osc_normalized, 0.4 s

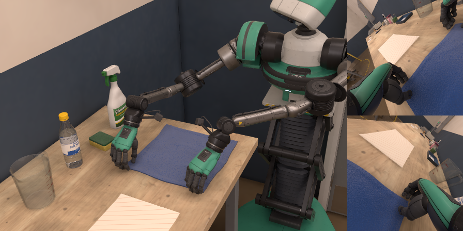R 613 -463 19, 0 0 -100, 100 -2 0, 27, tips 15 26 124, 21 68 125, 4 68 125, -12 69 122, -27 71 109. L 618 -192 17, 1 -6 -100, -93 36 -3, 28, tips 15 -26 125, 21 -68 125, 4 -69 125, -12 -69 122, -27 -71 109. Camera 1517 254 859, -75 -43 -50, -47 88 -6

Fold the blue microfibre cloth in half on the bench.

[-0.006, -0.002, -0.035, 0.000, 0.000, 0.000, 0.42, 0.006, -0.006, -0.001, 0.000, 0.000, 0.000, 0.000, 0.000, 0.000, 0.000, 0.000, 0.000, 0.000, 0.000, 0.000, 0.000, 0.000, -0.009, 0.000, 0.000, -0.014, 0.40, -0.005, 0.008, 0.002, 0.000, 0.000, 0.000, 0.000, 0.000, 0.000, 0.000, 0.000, 0.000, 0.000, 0.000, 0.000]
